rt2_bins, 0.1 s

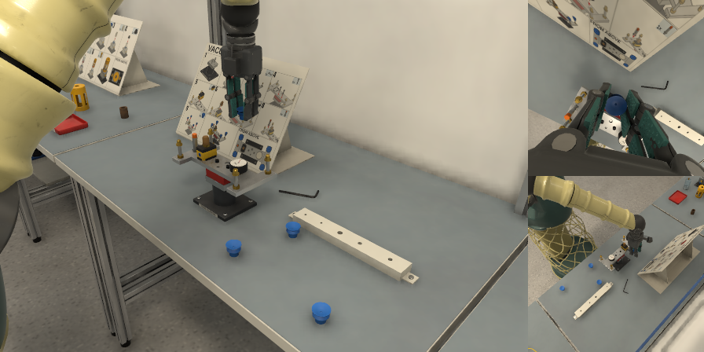R 785 -101 201, 1 0 -100, 0 -100 0, 28. Camera -61 -647 576, 76 44 -48, 50 -87 -1

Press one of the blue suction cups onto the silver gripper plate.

0 121 142 128 128 128 128 255
